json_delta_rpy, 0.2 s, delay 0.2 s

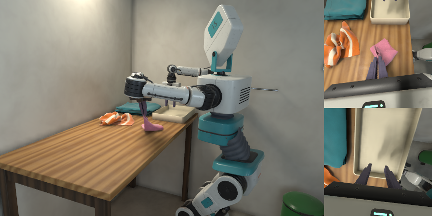R 517 -231 908, 0 0 -100, -98 -22 0, 49. L 490 106 917, 17 -47 -87, -92 -38 3, 6. Base. Camera -400 1242 1290, 54 -81 -23, -82 -56 4

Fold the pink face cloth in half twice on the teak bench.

{"left": {"position": {"x": -10.2, "y": 13.7, "z": 4.6}, "rotation": {"roll": -4.1, "pitch": -2.3, "yaw": 1.4}, "grip": 0.06}}
